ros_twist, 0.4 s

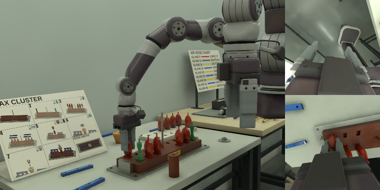R 516 -26 902, 0 0 -100, -66 -75 0, 24. L 239 410 1093, 1 -1 -100, 0 -100 1, 94. Base. Camera 425 1041 1222, 3 -99 -12, -100 -3 -3

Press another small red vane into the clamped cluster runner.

right_twist: {linear: {x: 0.000, y: 0.000, z: -0.001}, angular: {x: -0.01, y: 0.00, z: 0.00}}
right_gripper: {position: 0.038}
left_twist: {linear: {x: 0.000, y: 0.000, z: 0.000}, angular: {x: 0.00, y: 0.00, z: 0.00}}
left_gripper: {position: 0.094}
cmd_vel: {linear: {x: 0.000, y: 0.000}, angular: {z: 0.000}}
